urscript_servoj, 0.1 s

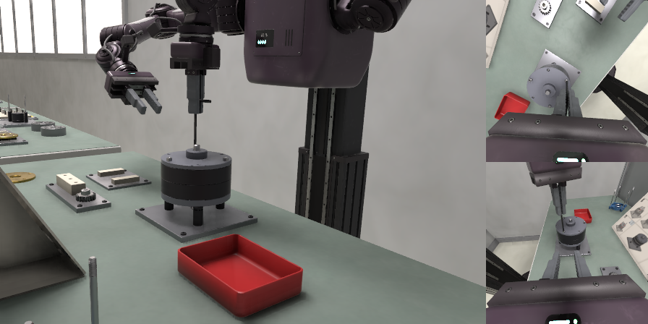R joints 79 83 -97 122 -33 37 49, 385 -137 192, 0 88 -47, 100 0 0, 28. L joints 133 14 -120 119 -54 28 -51, 374 26 208, -1 0 -100, -90 -44 1, 5. Torso joints 779. Base. Camera 855 725 293, -64 -74 -22, -76 65 4
servoj([1.3872, 1.4545, -1.6843, 2.1314, -0.5830, 0.6508, 0.8520]) # right
rq_move(191) # right
servoj([2.3203, 0.2488, -2.1030, 2.0743, -0.9403, 0.4950, -0.8982]) # left
rq_move(244) # left
set_torso([0.779])
set_base([0.000, 0.000, 0.0000])

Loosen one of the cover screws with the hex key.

servoj([1.3857, 1.4534, -1.6856, 2.1303, -0.5817, 0.6498, 0.8504]) # right
servoj([2.3700, 0.2269, -2.1560, 2.0828, -0.8652, 0.5139, -1.2606]) # left
rq_move(255) # left
set_base([0.000, 0.000, -0.0001])
